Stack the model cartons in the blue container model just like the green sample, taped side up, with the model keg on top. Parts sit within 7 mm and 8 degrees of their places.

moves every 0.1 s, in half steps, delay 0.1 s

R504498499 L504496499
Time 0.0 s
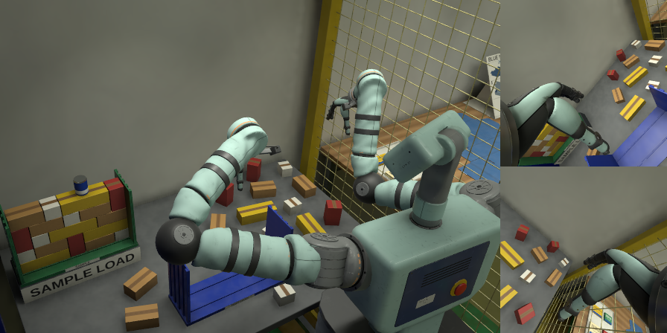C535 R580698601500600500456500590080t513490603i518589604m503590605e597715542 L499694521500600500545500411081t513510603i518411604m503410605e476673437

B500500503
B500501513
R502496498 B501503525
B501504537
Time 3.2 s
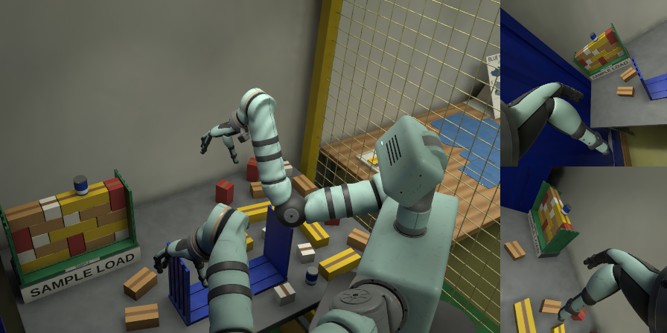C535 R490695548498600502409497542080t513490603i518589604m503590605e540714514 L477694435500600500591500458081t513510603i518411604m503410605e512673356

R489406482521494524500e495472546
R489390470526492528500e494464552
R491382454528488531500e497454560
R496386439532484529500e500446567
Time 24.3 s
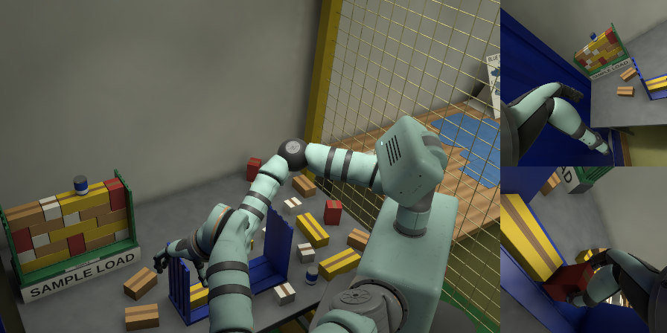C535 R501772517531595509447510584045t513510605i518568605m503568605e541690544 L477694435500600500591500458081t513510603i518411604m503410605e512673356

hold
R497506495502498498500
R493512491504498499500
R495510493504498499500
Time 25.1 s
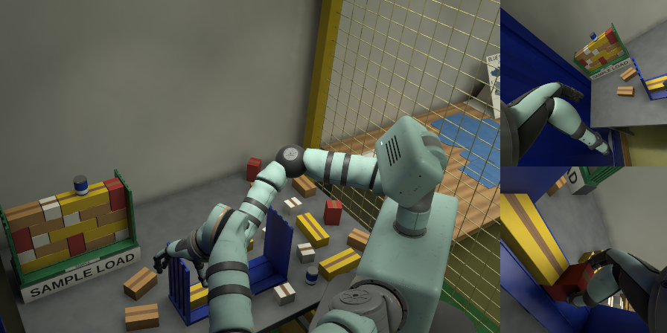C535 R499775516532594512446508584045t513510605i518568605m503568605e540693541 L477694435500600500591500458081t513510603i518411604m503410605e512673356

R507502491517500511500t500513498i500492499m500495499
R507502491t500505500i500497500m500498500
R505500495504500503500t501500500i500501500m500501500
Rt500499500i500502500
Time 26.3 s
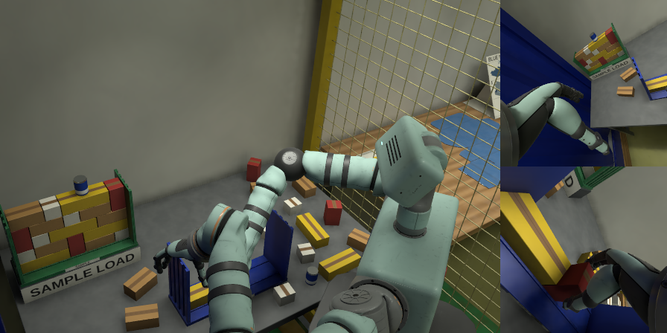C535 R500775515527594519446499584061t513502605i518576606m503576606e539693537 L477694435500600500591500458081t513510603i518411604m503410605e512673356

R504422515
R507410533
R513420557e528444553
R522440576e538464569
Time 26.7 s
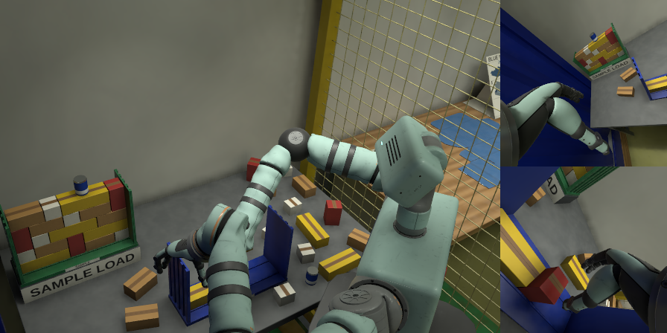C535 R501758519526595519445499584063t513501605i518577606m503577606e541680541 L477694435500600500591500458081t513510603i518411604m503410605e512673356

R532466590
R543490596500502498500
R545502588499512496500
R537508573497526493500
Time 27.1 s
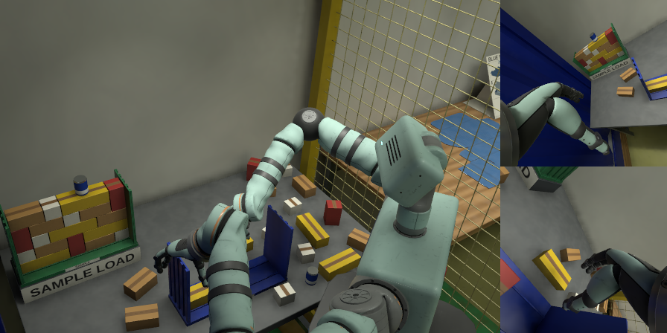C535 R508753539527595518447500585063t513501605i518577606m503577606e551674558 L477694436500600500591500458081t513510603i518411604m503410605e512673356

R530510555495534493500
R524508542495536493500
R519508535495536491500
R519508535495536491500
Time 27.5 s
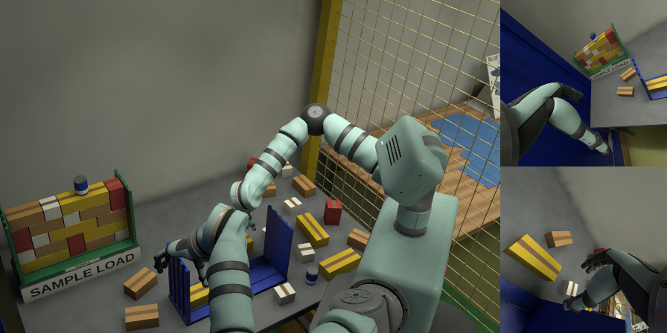C535 R514755551535593506470505595063t513501605i518577606m503577606e556674565 L477694435500600500591500458081t513510603i518411604m503410605e512673356

R521508534493536493500e506516511
R521510534493536493500
R523510534493536493500
R523510532495536493500
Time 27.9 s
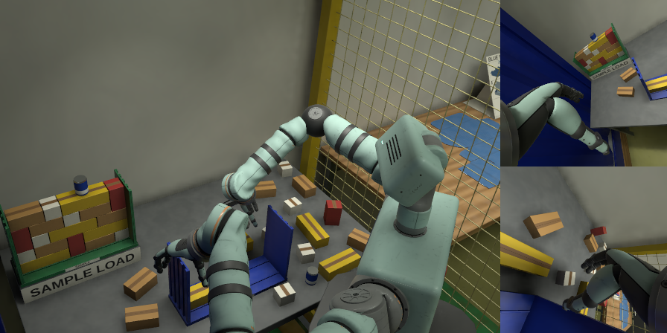C535 R519758559541590488502512599063t513501605i518577606m503577606e558677568 L477694436500600500591500458081t513510603i518411604m503410605e512673356

R522512530495536493500
R522514530495536493500
R524516528493536493500
R524516526493536493500
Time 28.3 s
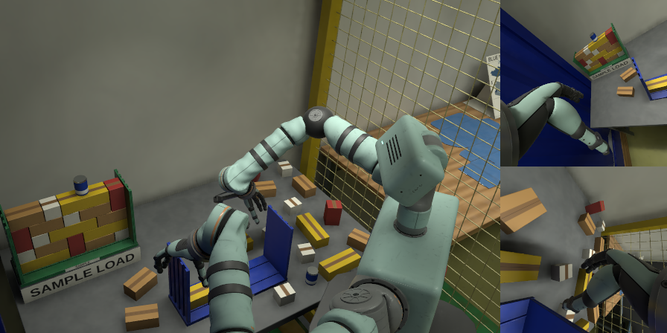C535 R522761564541588475527515595063t513501605i518577606m503577606e559678569 L477694435500600500591500458081t513510603i518411604m503410605e512673356

R526518526495536493500
R527522522495536493500
R527522519493536493500
R527524519493536493500
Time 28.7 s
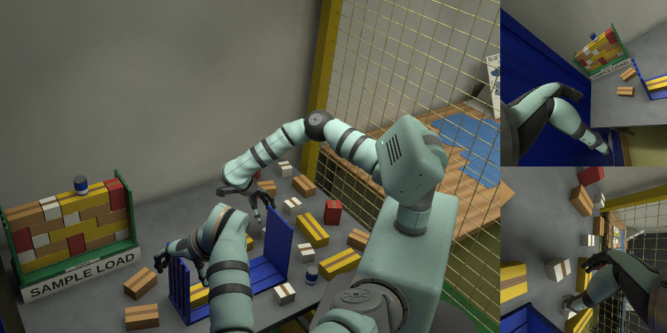C535 R527766569537584459553517583063t513501605i518577606m503577606e561683571 L477694436500600500591500458081t513510603i518411604m503410605e512673356

R525530518495536493500
R528536517495534493500
R524538514495526495500
R517536509498514498500
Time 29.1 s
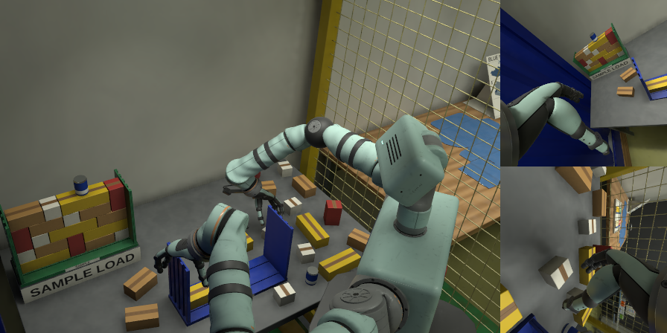C535 R533774572528580447574517565063t513501605i518577606m503577606e562689573 L477694436500600500591500458081t513510603i518411604m503410605e512673356

R510524504500506500500
hold
hold
hold
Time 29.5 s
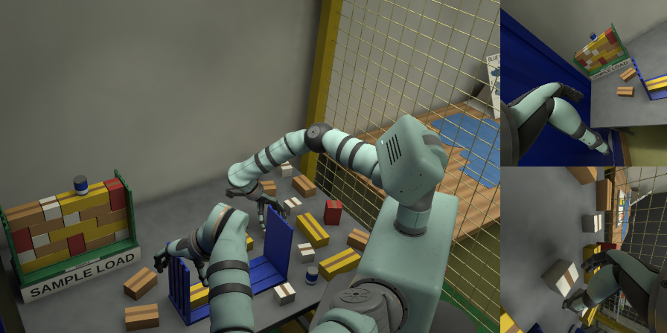C535 R534778573526579445577517561063t513501605i518577606m503577606e563694573 L477694436500600500591500458081t513510603i518411604m503410605e512673356

hold
R502514498
R502530498t500502500i500498500m500497500
R502534498t500508500i500493500m500492500
R502530498t500511500i500489500m500488500
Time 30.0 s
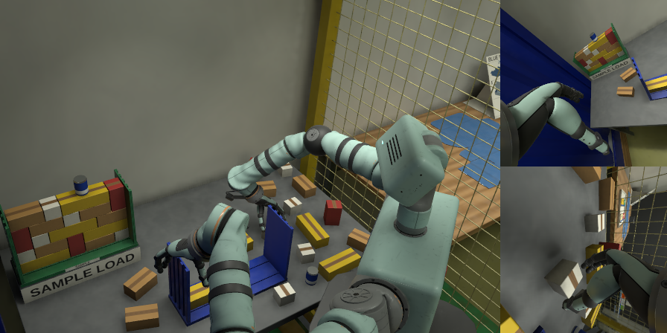C535 R534782573526579445577517561062t513502605i518577606m503577606e562697572 L477694436500600500591500458081t513510603i518411604m503410605e512673356

R502522500t500511500i500489500m500488500
R502512500t500510500i500489500m500488500
R502504498t501503500i500499500m500500499
R502502498t502510499i500497499m501498498
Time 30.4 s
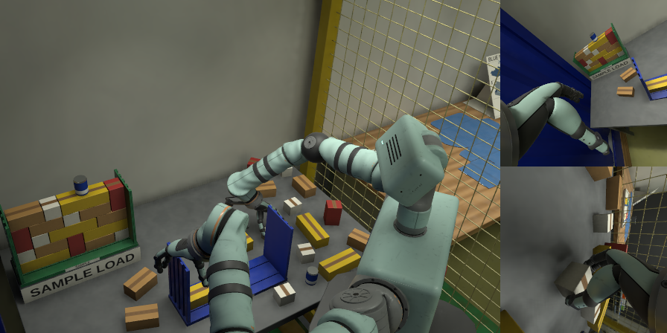C535 R534787573527579445577517561047t512508605i518568606m503568606e561701571 L477694436500600500591500458081t513510603i518411604m503410605e512672356

Rt502517498i500493499m501497498
Rt502518498i500491499m501495499
R502496500t502518498i500489499m500493499
R502474500500494500500
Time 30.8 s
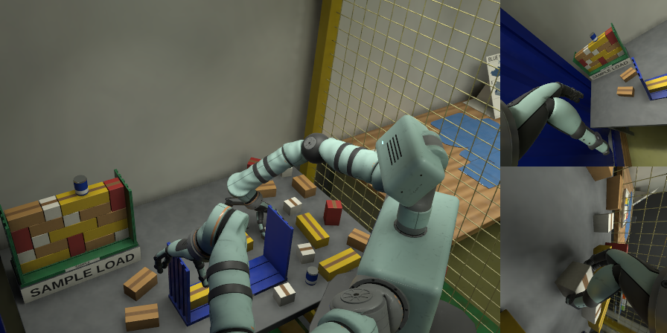C535 R534787573527579445577517561046t512509604i518568605m503568605e561701571 L477694435500600500591500458081t513510603i518411604m503410605e512673356

R502452500498486500500
R500448498498476502500
R499454496498466502500
R498460498496464499500
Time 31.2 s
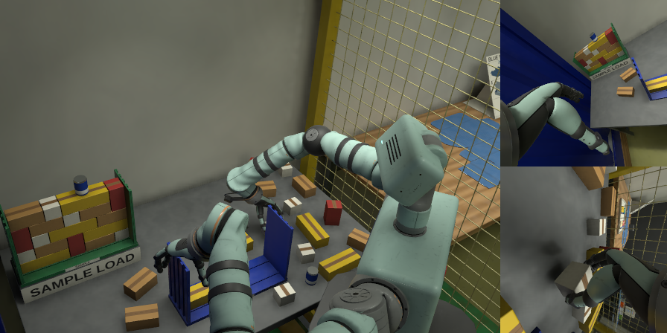C535 R533780573532579448570518569046t513509605i518568605m503568605e562695572 L477694436500600500591500458081t513510603i518411604m503410605e512673356

R498466498496464499500
R499468496498464500500
R499466496498464500500
R499466496496464499500
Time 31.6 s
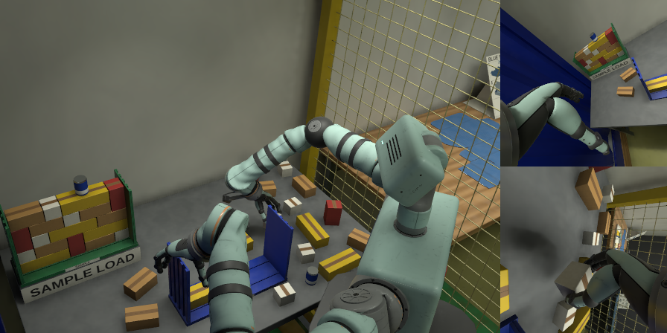C535 R533772572545578457548519586046t513509605i518568605m503568605e562688573 L477694436500600500591500458081t513510603i518411604m503410605e512673356

R497466495496464499500
R497468495498464500500e507488505
R497468495498464500500e509486506
R497468493496464499500
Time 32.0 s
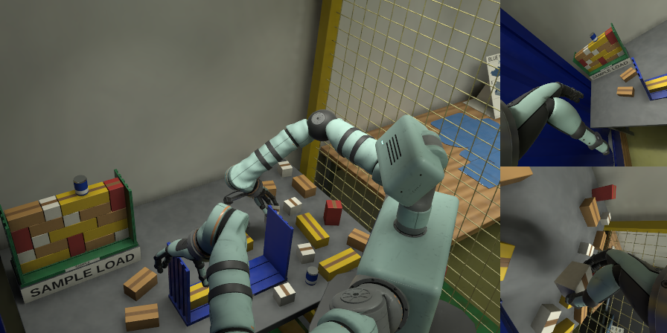C535 R532765572556577470522521595046t513509605i518568605m503568605e564683574 L477694436500600500591500458081t513510603i518411604m503410605e512673356

R497466493496464499500
R497468493496464499500
R495468493498464500500
R495468493498464502500
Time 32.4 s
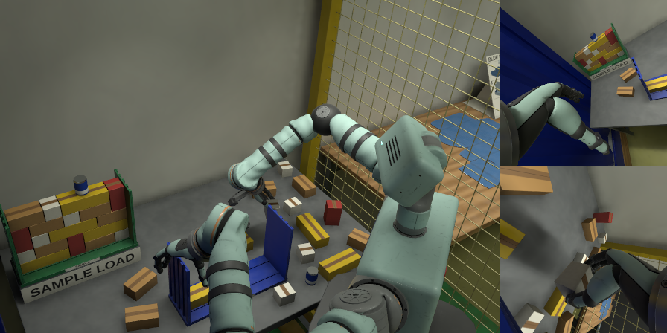C535 R531759571563577485495523597046t513509605i518568605m503568605e566679575 L477694436500600500591500458081t513510603i518411604m503410605e512673356

R495466491496464499500
R492458489496466499500
R484446485498468500500
R473430478498480500500
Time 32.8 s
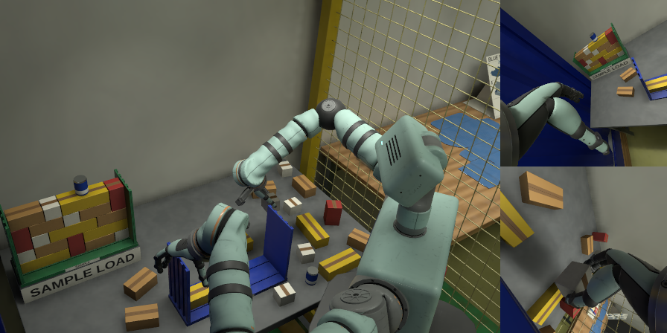C535 R529751569564577501468525591046t513509605i518568605m503568605e569674576 L477694436500600500591500458081t513510603i518411604m503410605e512673356

R460416469
R452418458500500500500e466462460
R448432443
R452460430
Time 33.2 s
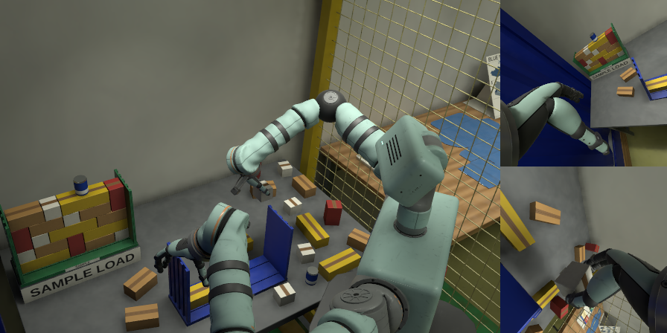C535 R521735563564577507460526588046t513509605i518568605m503568605e565666570 L477694436500600500591500458081t513510603i518411604m503410605e512673356

R464492423
R476524421
R492552424
R510574437e464548474
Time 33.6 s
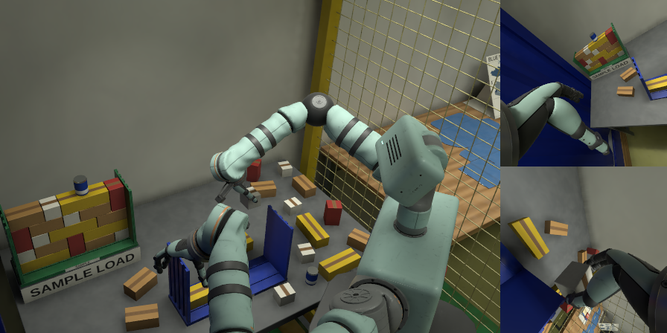C535 R512732546564576507460526588046t513509605i518568605m503568605e554663557 L477694435500600500591500458081t513510603i518411604m503410605e512673356

R524586453
R535592471
R541592482
R545592487e494564509
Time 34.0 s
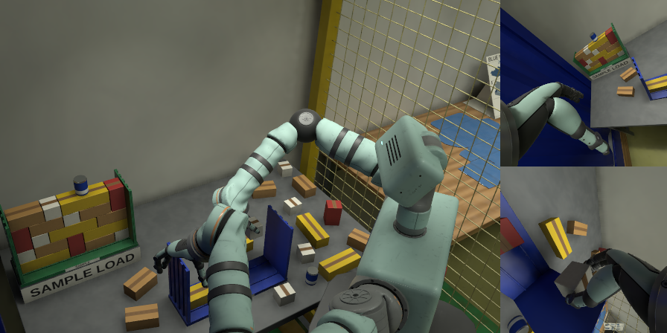C535 R516751535564576507460526588046t513509605i518568605m503568605e548674553 L477694435500600500591500458081t513510603i518411604m503410605e512673356

R544590491e496570510
R536580492
R529568495
R519550497
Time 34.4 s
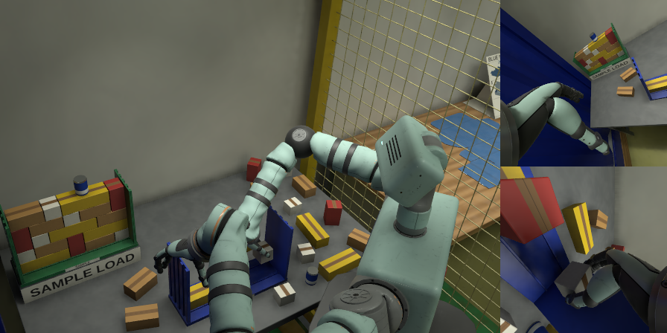C535 R525772532564576507460526588046t513509605i518568605m503568605e547688554 L477694435500600500591500458081t513510603i518411604m503410605e512673356

R512536498
R508518501
hold
hold
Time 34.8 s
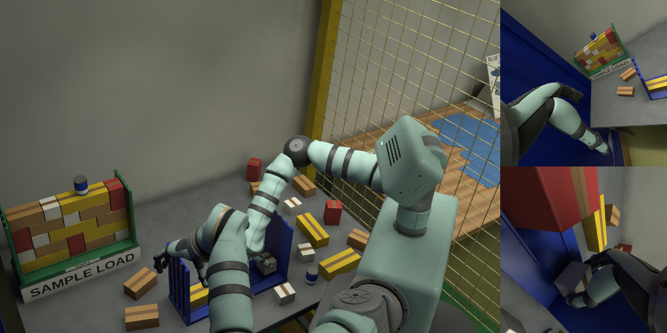C535 R527780532564576507460526588046t513509605i518568605m503568605e546694554 L477694435500600500591500458081t513510603i518411604m503410605e512673356

hold
R507504505501494504500
R513510510503490507500
R511508508501492504500
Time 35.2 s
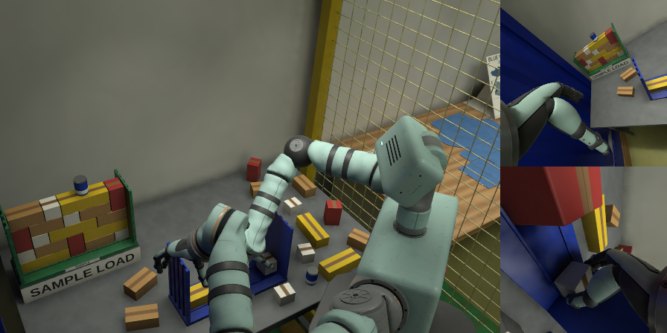C535 R528782533562578509457525587046t513509605i518568605m503568605e547694554 L477694435500600500591500458081t513510603i518411604m503410605e512673356

R507504505
R501502506
R499500506502500502500
R502500500509500507500
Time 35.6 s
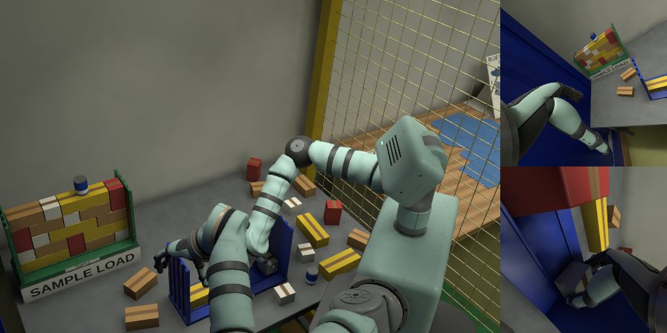C535 R529783534561579511454523586046t513509605i518568605m503568605e547695555 L477694435500600500591500458081t513510603i518411604m503410605e512673356

R505502497515500510500t500513499i499492499m500495500
R505502497511500508500t500505500i500497500m500499500
R504502499t500499500i500501500m500501500
Rt500499500i500502500m500502500
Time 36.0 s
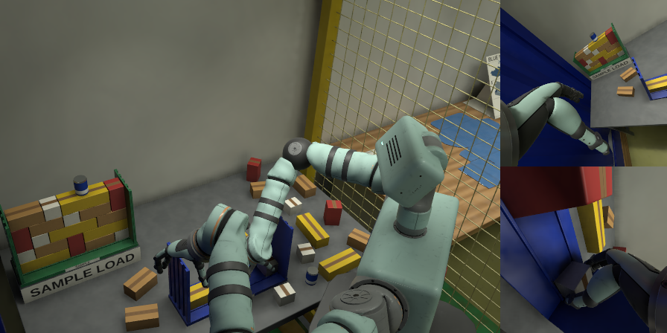C535 R529784533557581517453514587047t513508605i518568605m503568605e546695552 L477694435500600500591500458081t513510603i518411604m503410605e512673356

R504498501t500498500i500502500m500502500
Rt500498500i500502500m500503500
Rt500495500i500506500m500506500
Rt500495500i500507500m500507500
hold
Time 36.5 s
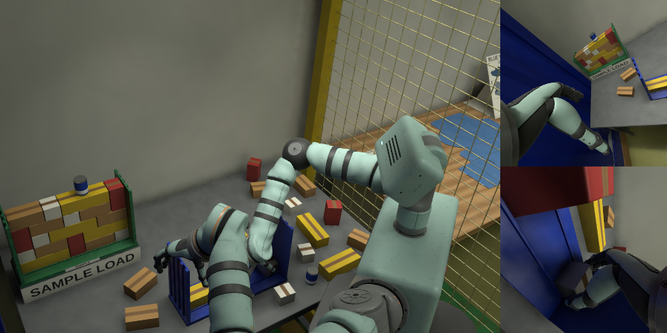C535 R529784533557581517453514587053t513506605i518572606m503572605e546695552 L477694436500600500591500458081t513510603i518411604m503410605e512673356

hold
R502480500
R502452500e503468507
R490434500500498500500e505456509
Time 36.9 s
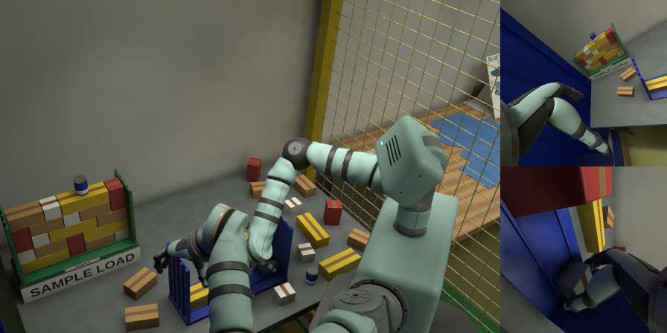C535 R529783533557581517453515587062t513502605i518577605m503577605e546693552 L477694435500600500591500458081t513510603i518411604m503410605e512673356

R470430497498494500500
R452432496493486503500
R441436499489476504500
R438446508487470506500
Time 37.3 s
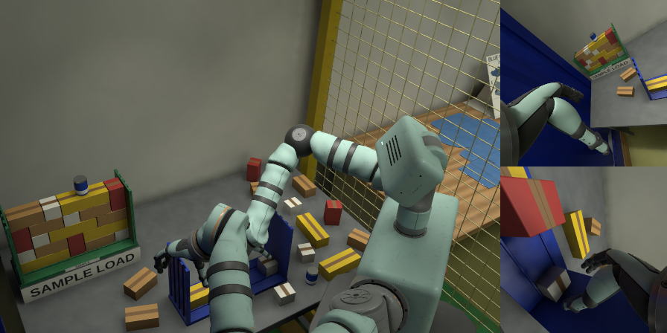C535 R522768533555582518448516584063t513502605i518577605m503577605e546684554 L477694435500600500591500458081t513510603i518411604m503410605e512673356

R442456523487468506500
R449466540485468508500
R453476553485468508500
R458486562487468508500
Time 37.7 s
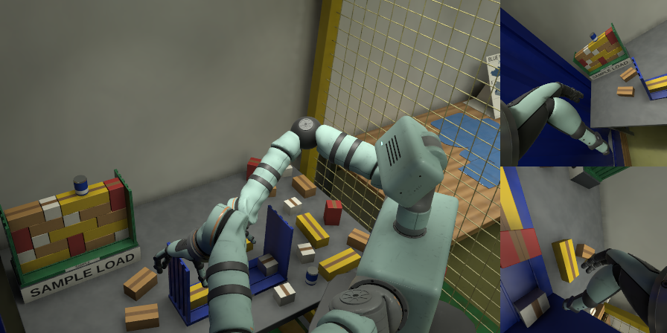C535 R508758537546586521429522567063t513502605i518577605m503577605e552682561 L477694435500600500591500458081t513510603i518411604m503410605e512673356

R463492567487468508500
R467498570485468508500
R468504572485468508500
R472514573484468510500
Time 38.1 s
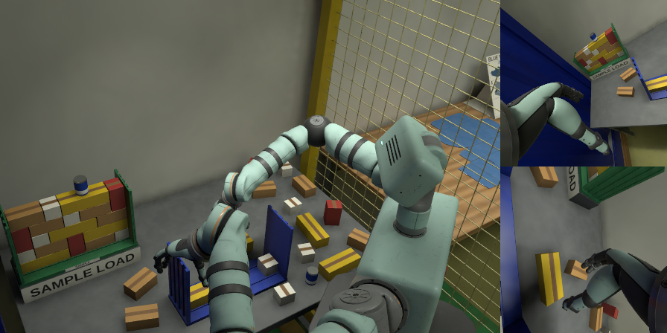C535 R498757551537590521414525545063t513502605i518577605m503577605e561687572 L477694436500600500591500458081t513510603i518411604m503410605e512673356

R477522571486468510500
R483534570487468508500
R487548567485468508500
R491554557487474508500
